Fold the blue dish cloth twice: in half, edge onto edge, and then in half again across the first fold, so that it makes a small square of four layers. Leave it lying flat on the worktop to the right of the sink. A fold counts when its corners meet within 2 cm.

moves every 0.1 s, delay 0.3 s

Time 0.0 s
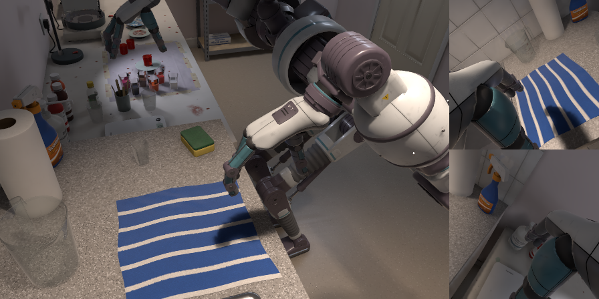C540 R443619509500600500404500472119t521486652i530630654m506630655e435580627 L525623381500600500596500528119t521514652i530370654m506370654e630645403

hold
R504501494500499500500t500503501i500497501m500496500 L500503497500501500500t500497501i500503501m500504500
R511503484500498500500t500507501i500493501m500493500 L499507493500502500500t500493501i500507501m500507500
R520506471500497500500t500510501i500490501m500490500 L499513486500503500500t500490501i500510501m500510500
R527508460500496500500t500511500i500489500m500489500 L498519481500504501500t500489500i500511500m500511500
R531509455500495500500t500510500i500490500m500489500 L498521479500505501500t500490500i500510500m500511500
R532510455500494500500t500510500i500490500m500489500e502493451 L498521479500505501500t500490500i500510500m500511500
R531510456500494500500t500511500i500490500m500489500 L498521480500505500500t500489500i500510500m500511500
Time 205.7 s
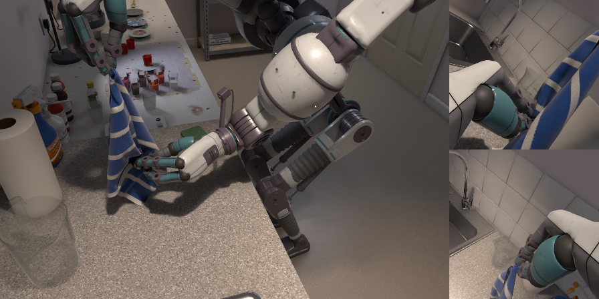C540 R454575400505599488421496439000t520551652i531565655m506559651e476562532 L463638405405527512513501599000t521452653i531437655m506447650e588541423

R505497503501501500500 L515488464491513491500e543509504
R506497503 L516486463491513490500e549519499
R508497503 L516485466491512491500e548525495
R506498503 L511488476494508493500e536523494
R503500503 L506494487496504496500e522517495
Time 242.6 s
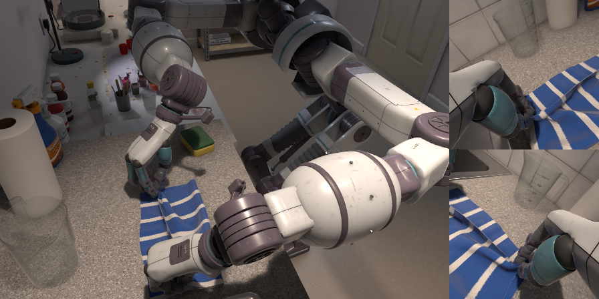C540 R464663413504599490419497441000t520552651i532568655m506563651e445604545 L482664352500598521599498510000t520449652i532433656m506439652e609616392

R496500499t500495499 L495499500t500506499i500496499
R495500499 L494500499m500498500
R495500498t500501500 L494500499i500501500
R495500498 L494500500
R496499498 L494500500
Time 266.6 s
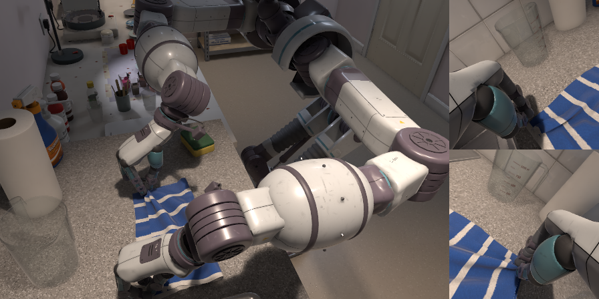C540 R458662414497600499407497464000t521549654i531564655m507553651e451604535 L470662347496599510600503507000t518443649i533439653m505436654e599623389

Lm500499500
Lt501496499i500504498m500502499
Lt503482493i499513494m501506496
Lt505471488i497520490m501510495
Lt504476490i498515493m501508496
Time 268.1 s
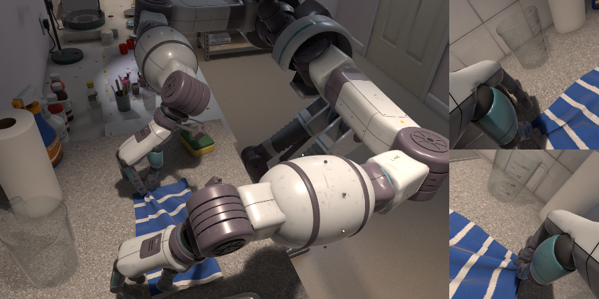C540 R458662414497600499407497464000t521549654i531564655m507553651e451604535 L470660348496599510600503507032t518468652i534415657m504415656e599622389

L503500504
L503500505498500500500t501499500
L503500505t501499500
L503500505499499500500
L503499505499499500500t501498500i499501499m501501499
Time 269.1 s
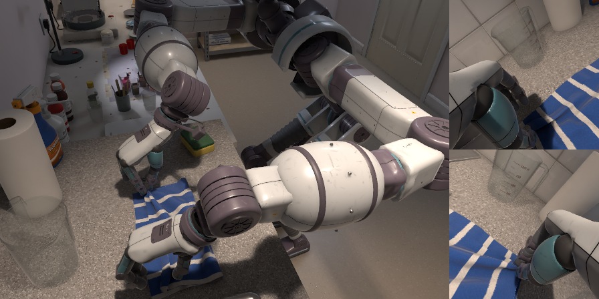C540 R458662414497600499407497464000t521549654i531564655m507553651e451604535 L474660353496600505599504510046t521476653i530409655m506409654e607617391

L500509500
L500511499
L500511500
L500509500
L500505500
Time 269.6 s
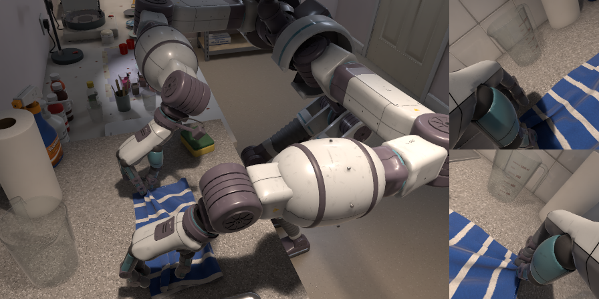C540 R458662414497600499407497464000t521549654i531564655m507553650e451604535 L474662354497600503599503510046t521475653i530409654m506409654e608616392

L500502500
L500501500
hold
hold
hold
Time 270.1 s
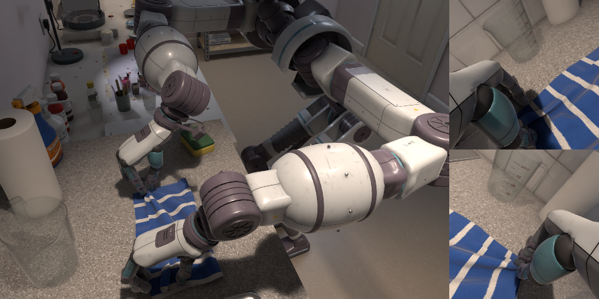C540 R458662414497600499407497464000t521549654i531564655m507553650e451604535 L474666354497600503599503510046t521475653i530409654m506409654e608616392

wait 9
L497500499
L493500498
L491500498
L492500498
L493500498
L493500498
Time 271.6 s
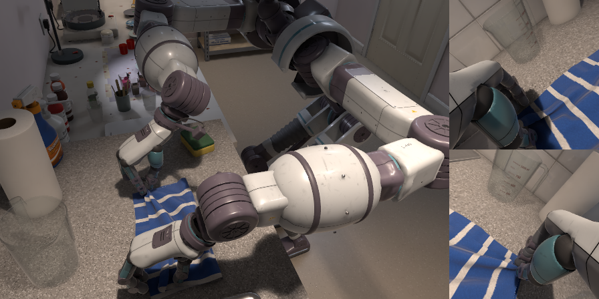C540 R458662414497600499407497464000t521549654i531564655m507553650e451604535 L473666354497600503599503510046t521475653i530409654m506409654e607617392

L494500498
L494500499
hold
hold
hold
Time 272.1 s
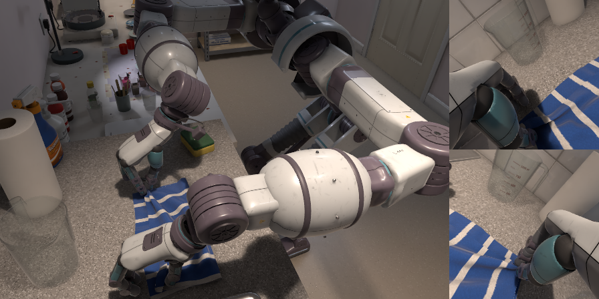C540 R458662414497600499407497464000t521549654i531564655m507553650e451604535 L469666353497600503599503510046t521475653i530409654m506409654e603620390

hold
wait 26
L498500498
L496500497
L494500496
L495500496
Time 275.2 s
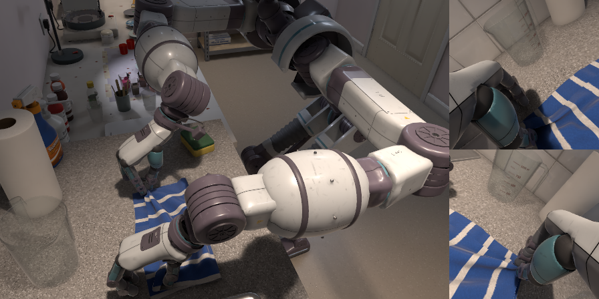C540 R458662414497600499407497464000t521549654i531564655m507553650e451604535 L468666353497600503599503510046t521475653i530409654m506409654e602621390

L495500496
L496500497
L498500498
hold
hold
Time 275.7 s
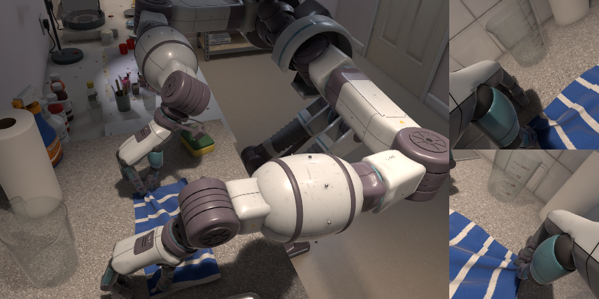C540 R458662414497600499407497464000t521549654i531564655m507553650e451604535 L466666351497600503599503510046t521475653i530409654m506409654e599623389

L500500500
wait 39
L502500500t500496500i500502500m500503500
L503500500t500495500i500504500m500504500
L504500500t500495499m500504500
L504500501t500495499i500504500m500504500
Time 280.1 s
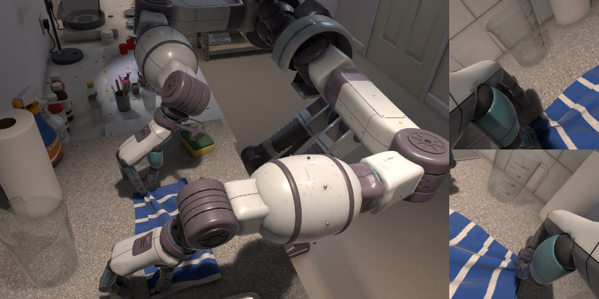C540 R458662414497600499407497464000t521549654i531564655m507553650e451604535 L465666350497600503599503510046t521475653i530409654m506409654e598623389

L504501501t500496500i500504500m500504500
L503501500i500504500m500504500
L503500500t500498500i500504500m500504500
L503500500t500496500i500504500m499504500
L504500501t500496500i500504500m499504500
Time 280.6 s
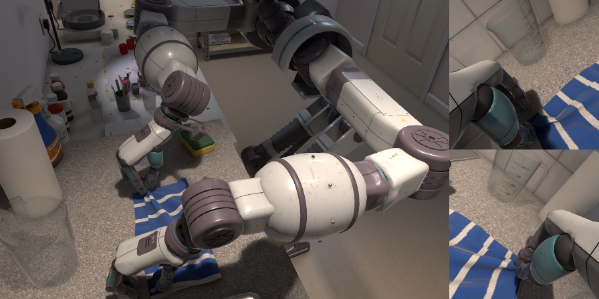C540 R458662414497600499407497464000t521549654i531564655m507553650e451604535 L468666351497600503599503510032t522468653i530415654m506416654e600622390

L504500501i500504500m500504500
L504499500t500496500i500504500m500505500
L503500500t500496500i500504500m500505500
L503500500t499496500i500504500m500505500
L503500500t499496500i500504500m500505500
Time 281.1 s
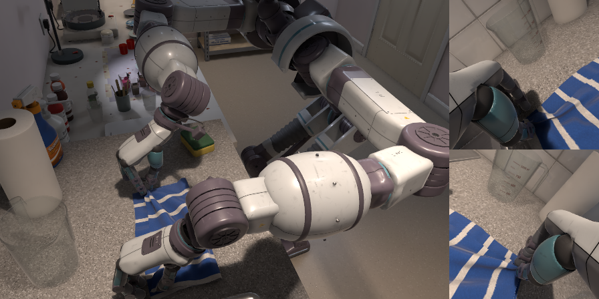C540 R458662414497600499407497464000t521549654i531564655m507553650e451604535 L469666351497600503599503510022t522464653i530421654m506422654e602621390

L503500500t500496500i500504500m500505500
L502500500t500496500i500504500m500505500
Lt500496500i500505500m500505500
L501499500t500496500i500505500m500505500
Lt500495500i500505500m500505500
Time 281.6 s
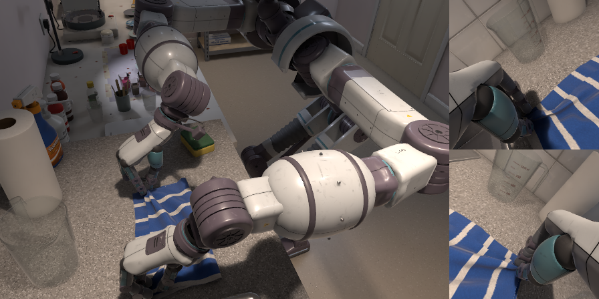C540 R458662414497600499407497464000t521549654i531564655m507553650e451604535 L471666351497600503599503510009t521458653i530427654m506429654e604619391

Lt500495500i500505500m500505500
Lt500495500i500505500m500505500
Lt500495500i500505500
Lt500495500i500505499
Li500503499
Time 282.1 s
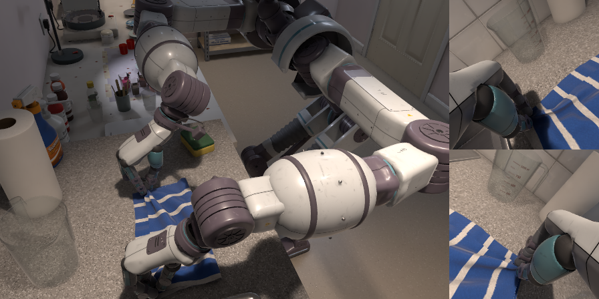C540 R458662414497600499407497464000t521549654i531564655m507553650e451604535 L471666351497600503599503510000t522451653i530434655m506437655e604619391

Lt501486495i499510496m501505498
Lt503474489i499518492m501509495
R500499500 L500498500t505466484i498524489m501511494
R500498500 L500495499
R500494500 L501489499t504469485i495521490
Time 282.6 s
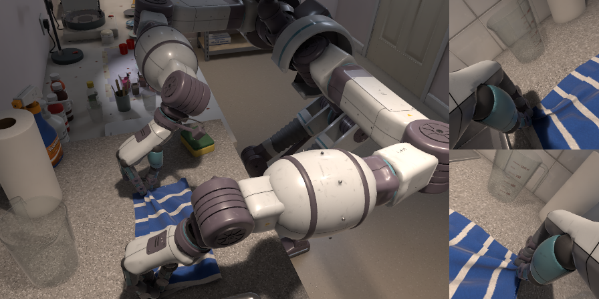C540 R458662414497600499407497464000t521549654i531564655m507553650e451604535 L471666351497600503599503510000t521448654i530436655m506440654e604619391

R500491500 L502485499i497522490
R501487500 L504481499
R501485500 L506479499
R502484500 L507479499i499523489
R502484500 L508479500t502503501i501499500m501494501e504500501
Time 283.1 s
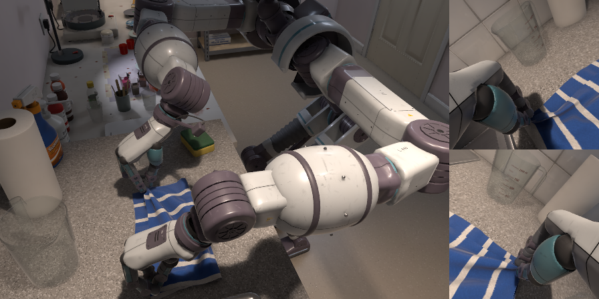C540 R458660414497600499407497464000t521549654i531564655m507553650e451603535 L472661350497600503599503510000t520446653i530437655m505441654e604619391

R503485500 L508481501e504500501
R503487500 L507485502
R502490500 L505490502t501500499i500502499m500498500
R501494500 L503493501t502496498i500503498m500501499
R501497500 Lt502497499i500502499
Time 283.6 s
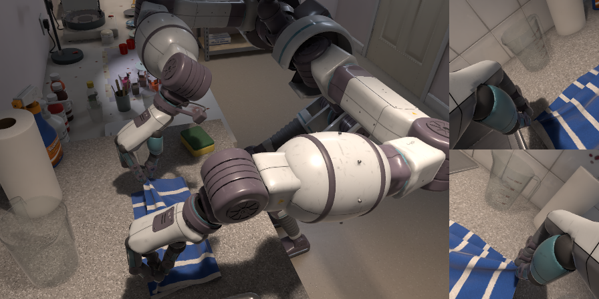C540 R459651414497600499407497464000t521549654i531564655m507553650e452599535 L476650350497600503599503510000t520448653i530435655m506437654e606618391

Li500502499m500501500
hold
hold
Lt501498499
Li500502499
hold
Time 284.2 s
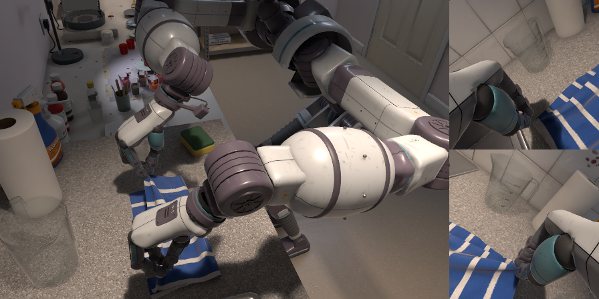C540 R459649414497600499407497464000t521549654i531564655m507553650e453597535 L477648351497600503599503510000t520448653i531435655m506436654e607617391

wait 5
R497505499
R494510499
R493515498
R492517498
R493519498
R494520498
R496519498
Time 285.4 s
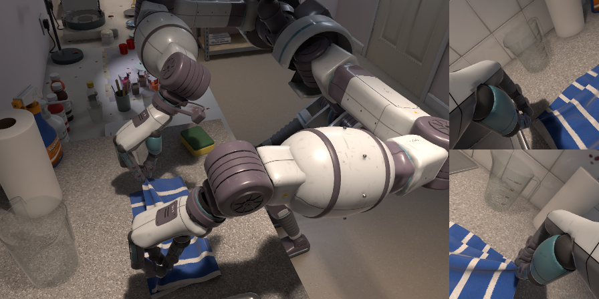C540 R458653413497600499407497464000t521549654i531564655m507553650e453599535 L477648351497600503599503510000t520448652i531435654m506436654e607617391

R497516499
R498512499e498510500 Li500501500
R499509500
R500505500
hold
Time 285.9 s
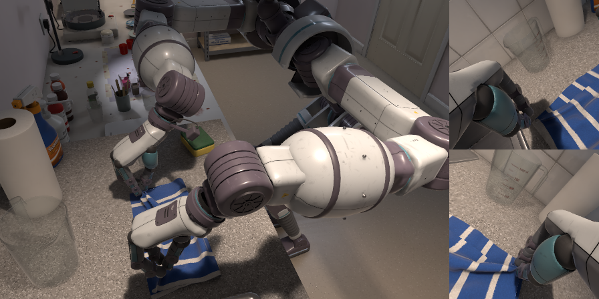C540 R455662412497600499407497464000t521549654i531564655m507553650e452604535 L477648351497600503599503510000t520448652i531435654m506436654e607617391

R500500500
hold
L500500500
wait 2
Li499502499
hold
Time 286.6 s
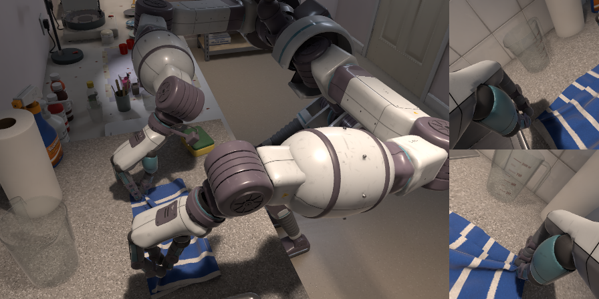C540 R455665412497600499407497464000t521549654i531564655m507553650e451607535 L477648351497600503599503510000t520448652i531435655m506436654e607618391

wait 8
Rt503529487i497480491m499500499
Rt501510495i498496497m500513503
Rt500490499i499514500m499528506 Li500501500
Rt499483500i498518500m499523504
Rt501479501i498521500m499515501 Lt501498499
Rt500488501i499511499m500508499
Rt500497500i499503499
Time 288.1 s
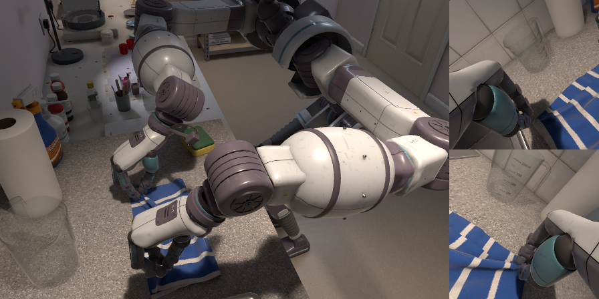C540 R455665412497600499407497464003t521547652i531570655m507571654e451607535 L477648351497600503599503510000t520448652i530435655m506436654e607618391

Ri500498500m500504501
hold
R499500500i500499500
hold
R498500499
R498500499
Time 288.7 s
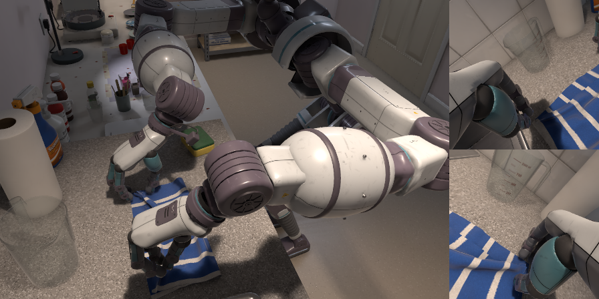C540 R455665412497600499407497464031t521532653i530584655m506583655e451607535 L477648351497600503599503510000t520449652i530435655m506436654e607618391

R498499499
R498499500
R498499500
R498498500
R498497499
